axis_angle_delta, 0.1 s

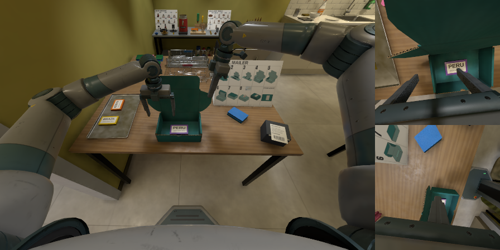R 657 -118 1010, -7 16 -98, -100 0 7, 0. L 618 142 916, 1 0 -100, 1 -100 0, 124. Base. Head 0 50. Camera 133 0 1400, 64 0 -77, 0 -100 0

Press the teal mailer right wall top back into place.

right position: -2.6 1.8 -2.8; rotation: -0.97 -0.21 0.10 5.7
left position: 1.0 5.8 -0.1; rotation: 0.17 0.75 0.64 0.4
